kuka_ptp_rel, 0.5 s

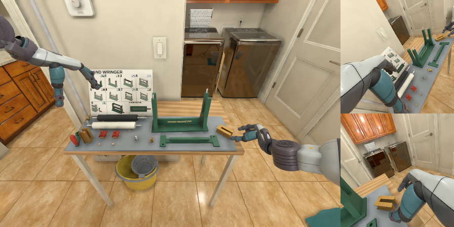R joints 120 80 -127 120 -7 -42 166, 697 -400 60, 60 50 -63, 66 -75 4, 44, tips 21 14 153, 21 102 155, 8 55 93. L joints -9 119 39 111 107 -44 7, 697 299 332, 0 0 -100, -84 54 0, 119, tips 21 14 152, 30 -130 154, 6 -130 154. Torso joints 441. Base. Head -4 38. Camera 221 -7 588, 79 -6 -62, -8 -100 0

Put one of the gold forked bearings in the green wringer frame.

R: PTP_REL {A1 -10.32, A2 -3.60, A3 9.87, A4 -3.18, A5 2.37, A6 -0.17, A7 -0.32}
R: GRIP(34.2)
R: SET_thumb({thumb_x -0.1, thumb_y 6.3, thumb_z -0.1})
R: SET_index({index_x 0.7, index_y -7.2, index_z -0.1})
R: SET_middle({middle_x 0.0, middle_y 0.5, middle_z -0.9})
L: PTP_REL {A1 -0.11, A2 -0.01, A3 -0.08, A4 0.06, A5 -0.09, A6 0.11, A7 0.05}
SET_torso({t1 1.1})
